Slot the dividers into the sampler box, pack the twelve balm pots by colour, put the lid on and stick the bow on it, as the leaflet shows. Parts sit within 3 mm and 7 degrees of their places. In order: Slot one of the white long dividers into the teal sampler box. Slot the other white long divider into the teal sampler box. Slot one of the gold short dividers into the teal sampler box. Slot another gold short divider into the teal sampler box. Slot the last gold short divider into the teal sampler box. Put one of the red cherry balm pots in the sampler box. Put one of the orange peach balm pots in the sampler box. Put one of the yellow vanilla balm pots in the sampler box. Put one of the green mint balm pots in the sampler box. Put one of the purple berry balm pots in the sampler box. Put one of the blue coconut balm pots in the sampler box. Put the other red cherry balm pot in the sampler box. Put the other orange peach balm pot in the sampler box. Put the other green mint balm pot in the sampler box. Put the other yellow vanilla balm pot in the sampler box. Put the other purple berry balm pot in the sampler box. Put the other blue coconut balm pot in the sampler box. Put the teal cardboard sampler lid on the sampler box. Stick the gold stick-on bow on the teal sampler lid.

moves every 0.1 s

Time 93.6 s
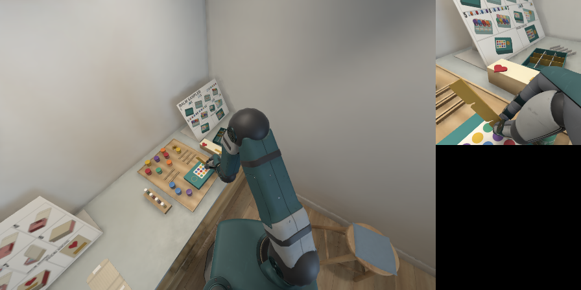C551 R484690364435573519529501596000t515539625i517552626m507543569e519566312 E509551

R490510501502507515500
R491510501502506513500
R494509501502504510500
R497505501501502506500
R499501500
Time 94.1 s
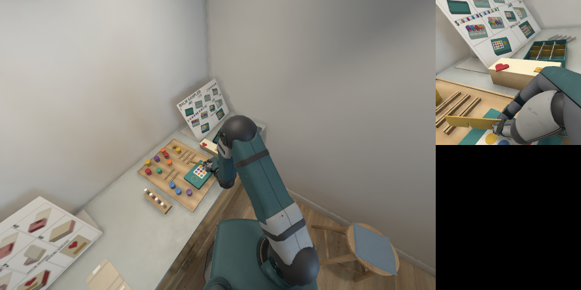C551 R480693365425560526536504593000t515539625i517552626m507543569e514575317 E509551

R500489500
R501479500
R503474504500501500500t501505499i500496499
R507477509500502499500
R515485525500504498500
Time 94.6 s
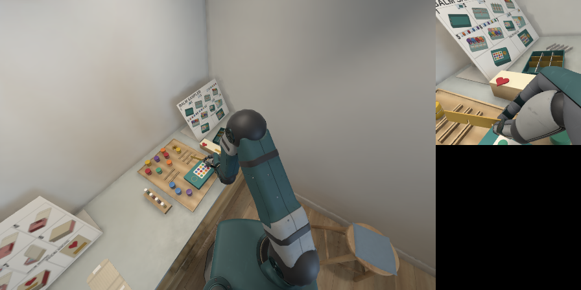C551 R482684368426561528537504593000t515540625i516552626m507543569e518567313 E509551

R525494539500507497500
R531499548499508496500
R533499550499508495500
R534499550499507495500
R535500550498507495500
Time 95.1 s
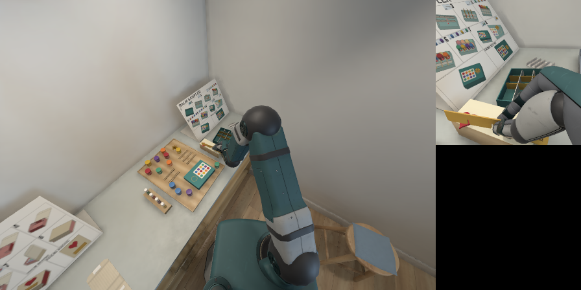C551 R497683392434566535549502587000t515540625i516552626m507543569e527567317 E509551

R536500550498507495500
R537499550499506496500
R537500550499506496500
R534503547499505496500
R524514532499503497500
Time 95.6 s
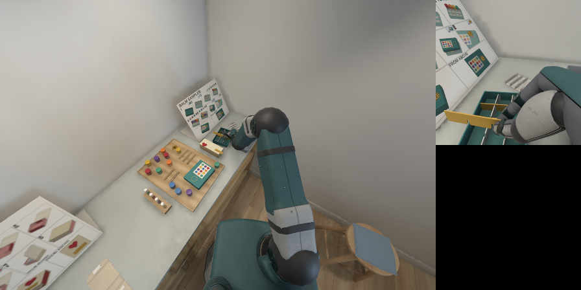C551 R514684417442572539557501582000t515540625i516552626m507543569e536573323 E509551

R513523515
R505520504
R502511500
R501504500500500500500
R501505499
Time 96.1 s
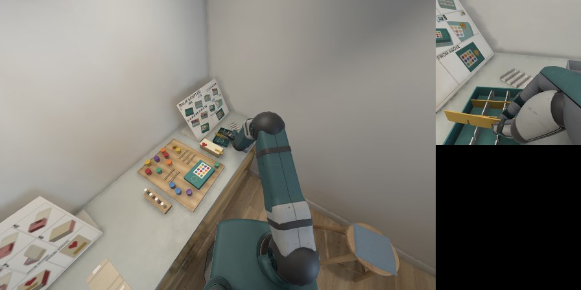C551 R516691419443572539558501582000t515540625i516552626m507543569e537580327 E509551

R501505499
R500505499
hold
hold
hold
R500501500499499498500t501508497i501493498m500500499
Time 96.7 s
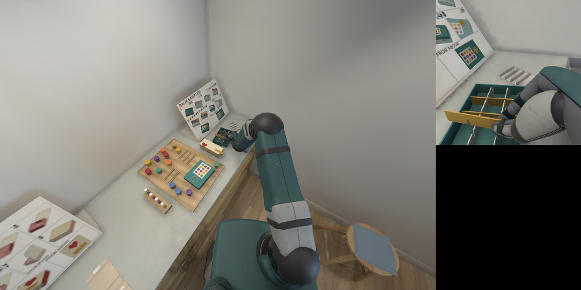C551 R516693418443572539558501582000t515540625i516552626m507543569e537581328 E509551

R500503501498498497500t501509496i501492497m500500497
R499505501t502510497i502491497
R500507500m500500497
R500508500m500501498
R501509500
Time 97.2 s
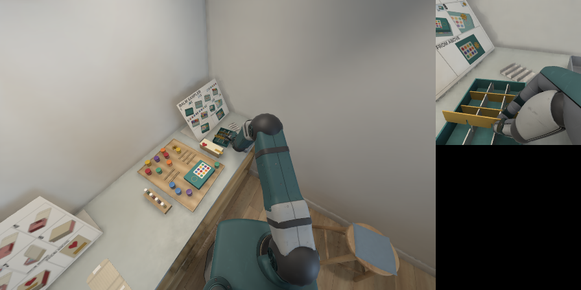C551 R516696419444574537556501583000t516541625i517552626m507544565e537583329 E509551

R500509500
R500509500t501509497m500501498
R500510500
R500510500
R500509500
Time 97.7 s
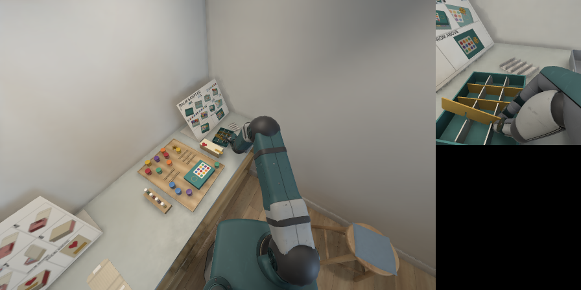C551 R515700419444574537556501583000t517541625i517553626m507545563e537587331 E509551

hold
R500504500
hold
R500502500
R500493500
R500482500
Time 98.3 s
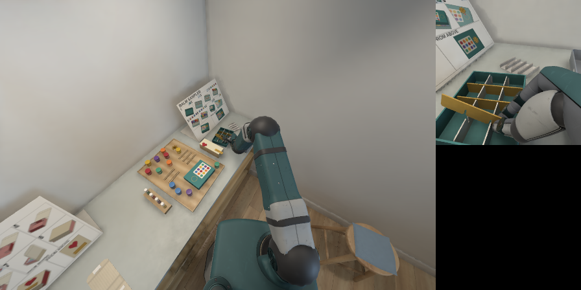C551 R516700419444574537556501583000t516541625i517553626m507545562e537586330 E509551

R499468500
R498461497
R492463485501499501500
R486471470502498502500
R479484458503497503500
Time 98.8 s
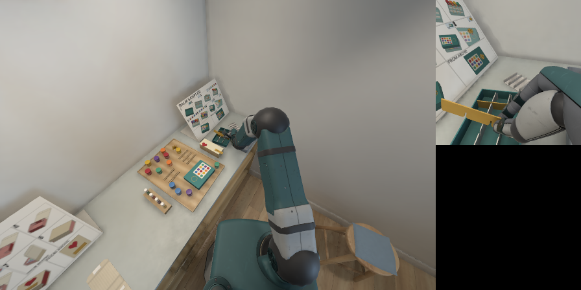C551 R513683413443573537555501583000t516541625i517553626m507545562e536572322 E509551

R476495453504496504500
R474502450503496504500
R474502450503495504500
R473500450503495505500
R473500450503494505500
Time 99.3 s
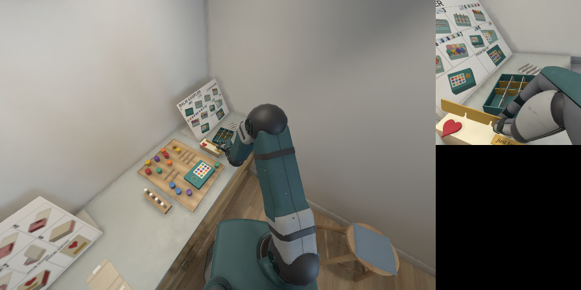C551 R501682388435567537549499587000t516541625i517553626m507545562e530566316 E509551

R473500450503494505500
R473502451503493505500
R474507453502493505500
R477513458502493504500
R485520473501495503500
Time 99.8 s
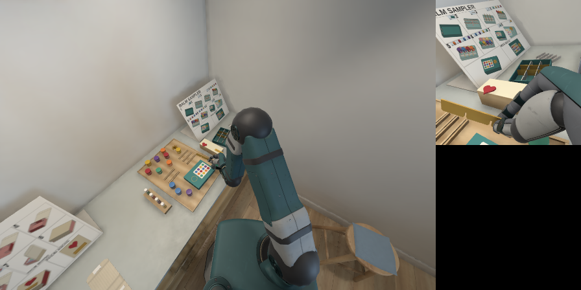C551 R488684365427560532539498592000t516541625i517553626m507545562e520568315 E509551

R493525488
R497519497
hold
hold
hold
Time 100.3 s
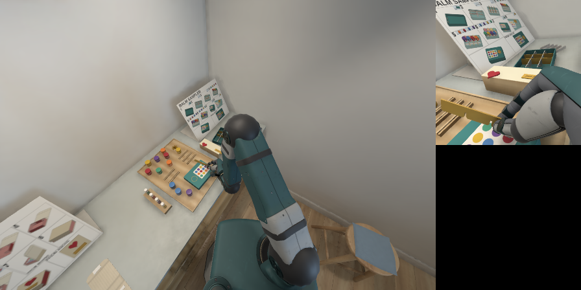C551 R486691362425559531537498593000t516541625i517553626m507545562e517575318 E509551

R499504501499500501500
R496507502498500501500
R494509502498500501500
R494508502
R497506501
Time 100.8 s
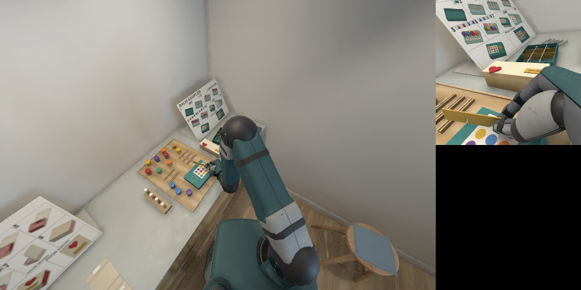C551 R484694362424558530537501593000t516541625i517553626m507545562e515577319 E509551

R499501500500500500500
R500489500
R501479501
R502474504
R505477510500502499500
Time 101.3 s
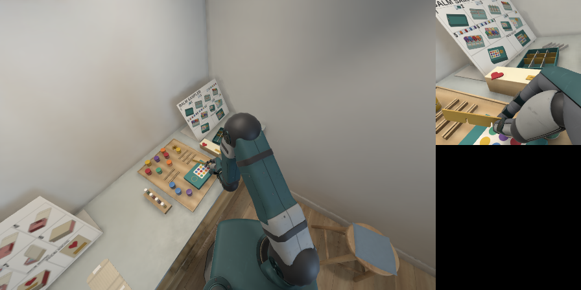C551 R484687363424558530537500593000t516541625i517553626m507545562e517571316 E509551

R514486526499504498500
R523495541499507496500
R528499550499507496500
R529499553499507495500
R530499553499507495500
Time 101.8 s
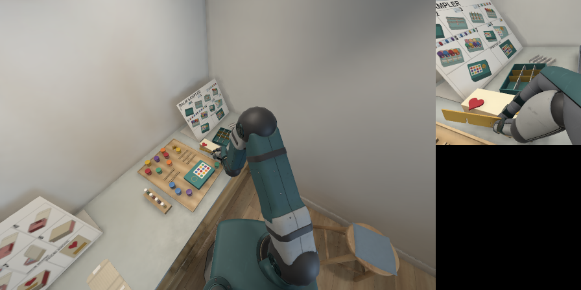C551 R495684383431563536546500589000t516541625i517553626m507545562e526568317 E509551

R531499553498507496500
R531499553498506496500
R532499552498506496500
R532500552499505495500
R530503549499504496500
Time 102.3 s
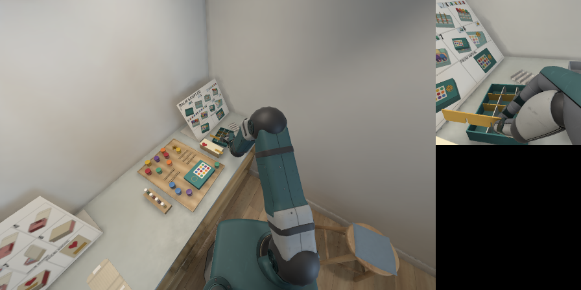C551 R508684407439568540555499584000t516541624i517553626m507545562e535573323 E509551

R521514533499503497500
R511524515
R505522504
R503512501
R502505500
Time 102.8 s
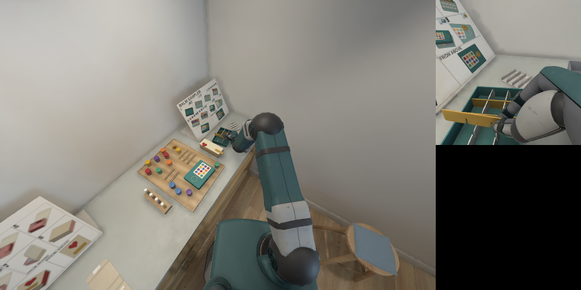C551 R515692418443571541557498582000t516541624i517553626m507545562e537581328 E509551

R501504500
R501504500
R501504500
hold
R500501500
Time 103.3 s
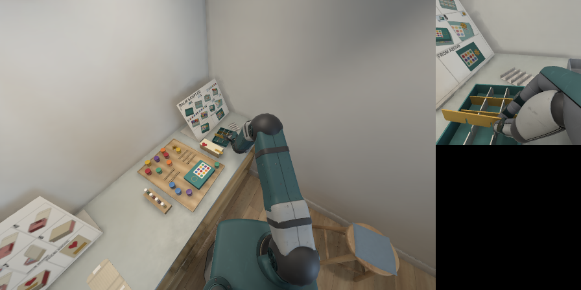C551 R516694419443571542557498582000t516541624i517553626m507545562e537583329 E509551

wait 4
R500500499
hold
hold
hold
R501502500
R501503499
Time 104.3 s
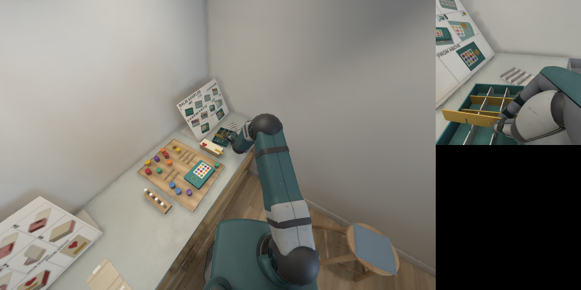C551 R516694418443571542557498582000t516541624i517553626m507545562e537583329 E509551

R501504499
R500504499
R501503500
R502502500
R502505499
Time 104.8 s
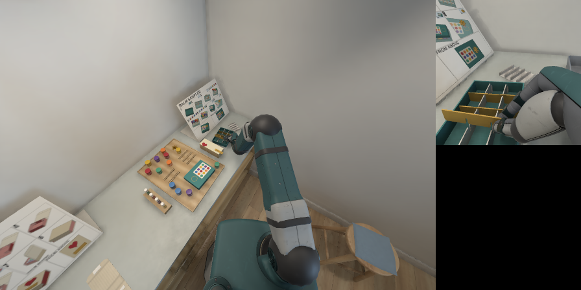C551 R516696418443571542557498582000t516541624i517553626m507545562e537584329 E509551

R501510499
R499512500
R499510501
R499508501
R499508500
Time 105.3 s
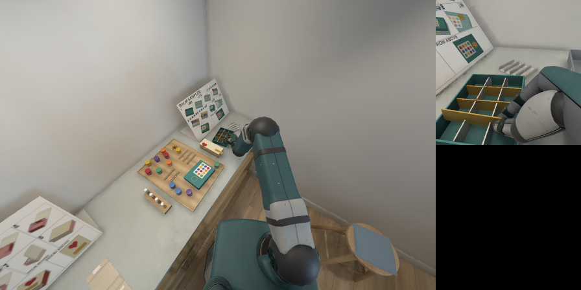C551 R516701418443571542557498582000t516541624i517553626m507545562e537588331 E509551

R499507500
hold
hold
hold
Rt501506498i501492498
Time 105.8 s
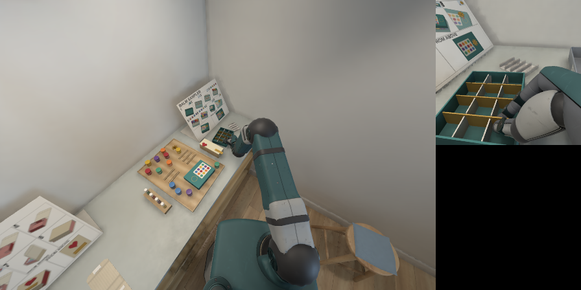C551 R516702418443571542557498582000t516541624i517553626m507545562e536590332 E509551

Rt500502499i500497499
Rt500499500i500501500
Rt500498500i500504500
Rt500496500i499507501
Rt499492499i498512499m500499505
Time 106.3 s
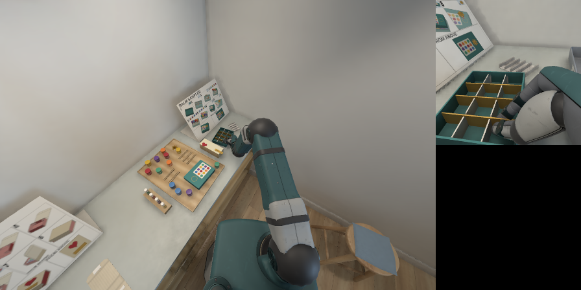C551 R516702418443571542557498582000t516538625i518553626m507545562e536590332 E509551

Rt499492499i498514498m500498507
Rt499493499i499507498m500499508
Rt499497500i499503499m500498504
Rt500500501m499500505
R500497499t500502501i499498501
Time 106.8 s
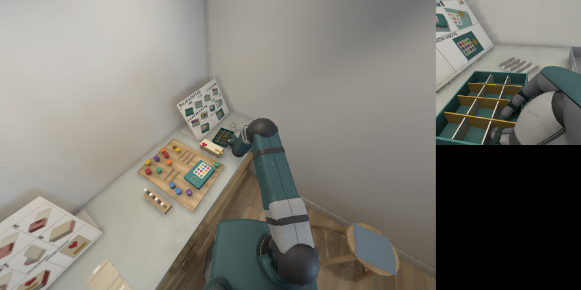C551 R516702418443571542557498582007t515531624i516563625m507543571e536590332 E509551

R501486499i500498501
R500472499i500501500
R498456499t501506499i501496499
R492449496500498499500t500494500i500505500
R476460489499492495500t500486500i499513500
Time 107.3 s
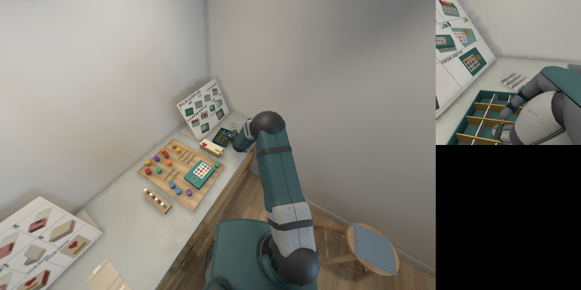C551 R515687417443571541557498582003t516534624i516561625m506544574e537577326 E509551

R459477482498487491500
R450491478498484490500t500490500
R448496476498483489500
R449499475499483489500
R449499475499483490500
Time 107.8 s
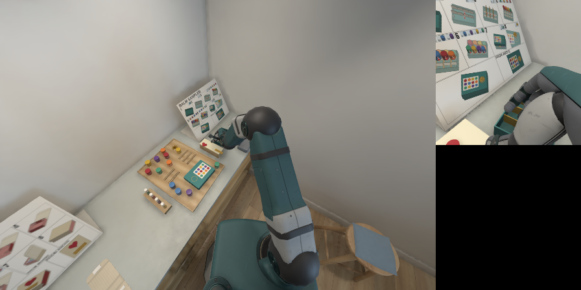C551 R492681406448582524532492594025t515519624i515575625m506544574e527569318 E509551

R447500475499483490500
R447499475499482490500
R447499475500482490500
R448498475500482491500
R449499475501482491500
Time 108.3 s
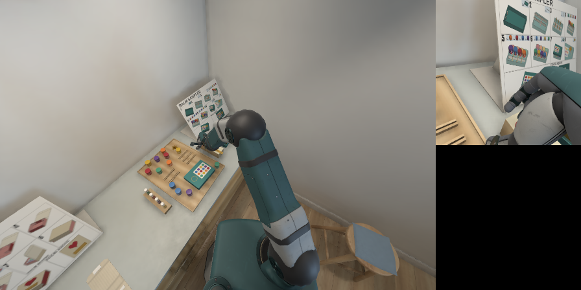C551 R467681393458590509500490600025t515519625i515575625m506544574e516568313 E509551

R449498475501482491500
R449499474501482491500
R449499474501482491500
R449500474501482491500
R449500474502482492500
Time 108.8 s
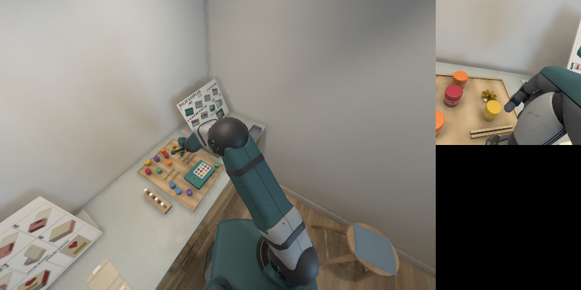C551 R442681381472596499467491594025t515519625i515575625m506544574e506569307 E509551

R450500474502482492500
R450500474502482492500
R449499473502482492500
R448499473503482492500
R448499473503482492500
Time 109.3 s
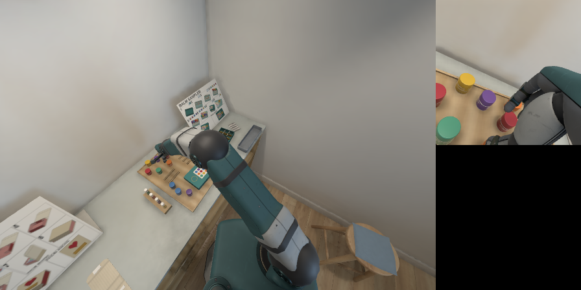C551 R417681368488599497438495578025t515519625i515575625m506544574e494575302 E509551

R449499473503482493500
R452503474503483493500
R457508476503485494500
R473516485502491497500
R489521494
